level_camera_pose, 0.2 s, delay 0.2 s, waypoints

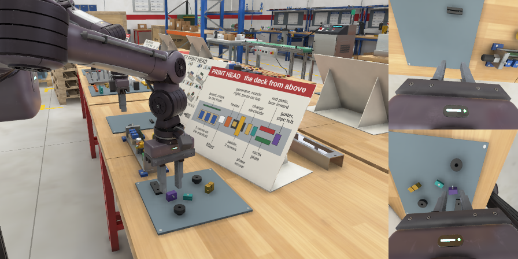R -58 384 666, 0 100 0, -85 0 -53, 31. L -291 342 1218, 0 100 0, 37 0 -93, 36. Base. Camera 1329, 0 34 94, 100 0 0
R485596416500600500415500447031 L427586554500600500537500407036 B500500500

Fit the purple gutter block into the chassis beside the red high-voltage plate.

R485599416500600500415500447031 L427586555500600500538500408036
